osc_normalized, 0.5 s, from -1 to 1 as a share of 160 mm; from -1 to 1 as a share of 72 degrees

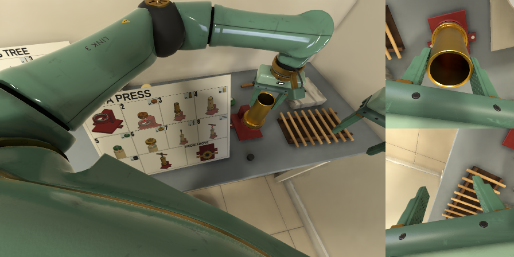R 444 -260 222, 0 0 -100, 37 93 0, 69. L 513 -45 172, 0 1 -100, -18 98 0, 58. Base. Camera 131 28 549, 46 21 -86, 42 -91 0

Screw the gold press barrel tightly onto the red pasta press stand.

[0.000, 0.000, 0.000, 0.000, 0.000, 0.000, -0.25, 0.000, 0.000, 0.000, -0.002, 0.000, -0.653, 0.09, 0.000, 0.000, 0.000]
